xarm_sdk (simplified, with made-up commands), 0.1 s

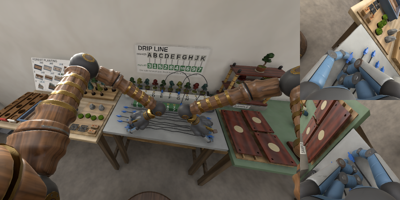R 564 -310 24, 1 -71 -71, -2 71 -71, 0, tips 0 33 124, 23 0 178, 0 -28 67, -23 0 179. L 547 234 15, -7 71 -70, -5 70 72, 0, tips 0 -32 123, 14 0 176, 0 28 67, -14 0 176. Base. Camera 119 12 700, 72 12 -68, 16 -99 0
right.set_servo_cartesian([563.9, -310.1, 24.2, -134.9, -0.1, -178.7])
right.set_gripper_position(0)
right.move_thumb(0.0, 32.5, 123.9)
right.move_index(22.7, 0.2, 178.4)
right.move_middle(-0.1, -28.2, 67.0)
right.move_ring(-22.6, 0.2, 178.7)
left.set_servo_cartesian([546.8, 234.2, 15.2, 134.3, -0.9, -175.2])
left.set_gripper_position(0)
left.move_thumb(0.0, -32.3, 123.4)
left.move_index(14.5, -0.5, 176.1)
left.move_middle(-0.1, 27.7, 67.1)
left.move_ring(-14.1, -0.2, 176.2)
base.move(0.0, 0.0, 0.0)

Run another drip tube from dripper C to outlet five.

right.set_servo_cartesian([563.7, -309.6, 17.4, -134.9, 0.0, -178.6])
right.move_thumb(0.0, 34.5, 121.9)
right.move_index(22.6, 0.2, 177.6)
right.move_middle(0.9, 8.4, 26.2)
right.move_ring(-22.4, 0.1, 178.6)
left.set_servo_cartesian([546.7, 234.6, 15.0, 134.3, -1.0, -175.3])
left.set_gripper_position(1)
left.move_thumb(0.0, -33.9, 119.2)
left.move_index(9.9, -0.6, 173.4)
left.move_middle(1.0, -8.2, 26.2)
left.move_ring(-9.0, -1.1, 173.4)
